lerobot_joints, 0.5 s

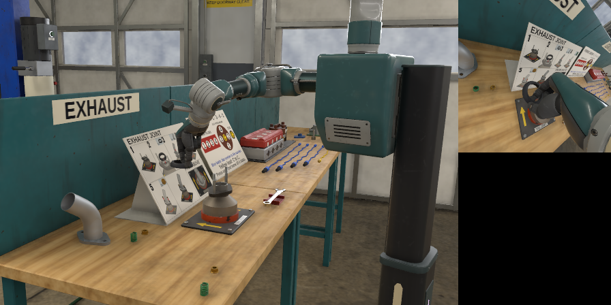R joints 89 3 -96 98 -123 102 -63, 495 131 216, -2 1 -100, 91 -41 -2, 0, tips 16 38 124, 16 56 125, 7 45 63, -10 43 56, -22 42 51. Torso joints 801. Base. Camera -317 1002 491, 59 -78 -20, -80 -61 2
{"j1.pos": 89.3, "j2.pos": 2.9, "j3.pos": -95.6, "j4.pos": 97.7, "j5.pos": -123.2, "j6.pos": 101.7, "j7.pos": -62.7, "grip.pos": 0, "thumb_x.pos": 15.6, "thumb_y.pos": 38.2, "thumb_z.pos": 123.8, "index_x.pos": 16.2, "index_y.pos": 55.6, "index_z.pos": 124.7, "middle_x.pos": 6.7, "middle_y.pos": 45.4, "middle_z.pos": 62.9, "ring_x.pos": -10.0, "ring_y.pos": 43.0, "ring_z.pos": 55.8, "little_x.pos": -22.0, "little_y.pos": 41.9, "little_z.pos": 51.1, "t1.pos": 800.9, "forward.pos": 0.0, "left.pos": 0.0, "turn_left.pos": 0.0}

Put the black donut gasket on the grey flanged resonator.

{"j1.pos": 87.8, "j2.pos": 25.4, "j3.pos": -96.2, "j4.pos": 114.6, "j5.pos": -121.2, "j6.pos": 98.5, "j7.pos": -62.7, "grip.pos": 0, "thumb_x.pos": 17.0, "thumb_y.pos": 44.5, "thumb_z.pos": 121.8, "index_x.pos": 17.1, "index_y.pos": 48.4, "index_z.pos": 122.1, "middle_x.pos": 6.6, "middle_y.pos": 44.8, "middle_z.pos": 63.0, "ring_x.pos": -10.3, "ring_y.pos": 42.5, "ring_z.pos": 55.9, "little_x.pos": -21.4, "little_y.pos": 41.5, "little_z.pos": 51.2, "t1.pos": 800.9, "forward.pos": 0.1, "left.pos": -0.2, "turn_left.pos": 0.0}
